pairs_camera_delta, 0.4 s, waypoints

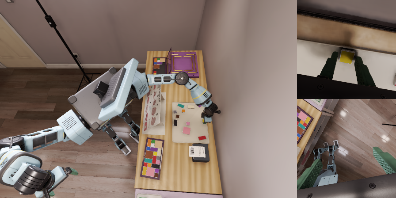R -378 375 720, 7 51 86, -72 62 -30, 110. L 469 178 1349, 7 51 86, -12 86 -50, 37. Base. Camera 1310, -7 -51 -86

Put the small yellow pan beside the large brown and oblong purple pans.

R: position x=+0 y=+0 z=-1 rotation rx=+0.0 ry=+0.1 rz=+0.0 | L: position x=+0 y=+3 z=+5 rotation rx=+0.0 ry=-0.1 rz=-0.2 grip=+1 | base forward=+0 left=+0 turn_left=+0.0
